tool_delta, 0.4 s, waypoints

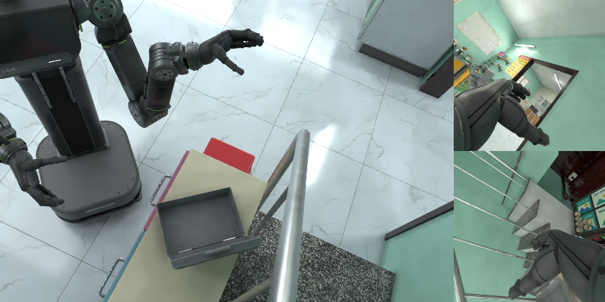R -260 823 314, 99 -8 -9, -5 36 -93, 80, tips 13 -7 104, 18 85 105, 3 86 105, -10 86 102, -24 86 87. L 138 665 576, 85 -12 -51, -45 31 -84, 76, tips 13 5 104, 18 -83 105, 3 -84 105, -11 -84 102, -24 -84 88. Camera 1239, 12 89 44, 99 -13 0

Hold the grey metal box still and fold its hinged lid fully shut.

R427503524496486494489t500506501i500498500m500497500r500498500l500498501 L464588513470499530481t500482501i500509501m500506500r500505500l500504502
